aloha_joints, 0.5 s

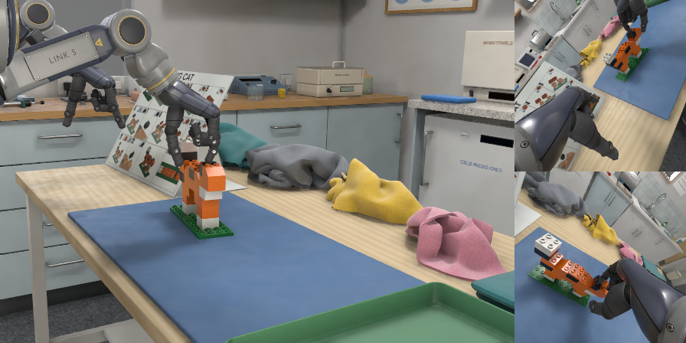R joints -92 69 71 95 -76 -73 11, 451 69 144, 2 0 -100, 99 -13 1, 23, tips 15 20 125, 15 73 125, 6 44 75, -10 40 66, -21 39 59. L joints 98 64 -64 111 88 -89 -24, 366 379 171, 0 0 -100, -87 50 0, 69, tips 15 12 123, 15 -101 125, 7 -43 74, -10 -40 66, -21 -39 59. Torso joints 536. Base. Camera 44 -829 338, 50 84 -22, 86 -51 2
[1.713, 1.111, -1.112, 1.936, 1.532, -1.550, -0.422, 0.72, 0.015, 0.012, 0.123, 0.015, -0.101, 0.125, 0.007, -0.043, 0.074, -0.010, -0.040, 0.066, -0.021, -0.039, 0.059, -1.602, 1.196, 1.232, 1.665, -1.324, -1.270, 0.193, 0.24, 0.015, 0.020, 0.125, 0.015, 0.073, 0.125, 0.006, 0.044, 0.075, -0.010, 0.040, 0.066, -0.021, 0.039, 0.059, 0.536, 0.000, 0.000, 0.000]

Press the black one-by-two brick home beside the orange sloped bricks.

[1.711, 1.113, -1.111, 1.935, 1.534, -1.550, -0.420, 0.72, 0.015, 0.013, 0.122, 0.015, -0.105, 0.123, 0.007, -0.043, 0.075, -0.010, -0.040, 0.066, -0.021, -0.039, 0.059, -1.596, 1.200, 1.234, 1.663, -1.321, -1.280, 0.186, 0.26, 0.015, 0.020, 0.124, 0.015, 0.077, 0.126, 0.006, 0.044, 0.074, -0.010, 0.041, 0.066, -0.021, 0.039, 0.059, 0.535, 0.000, 0.000, 0.000]
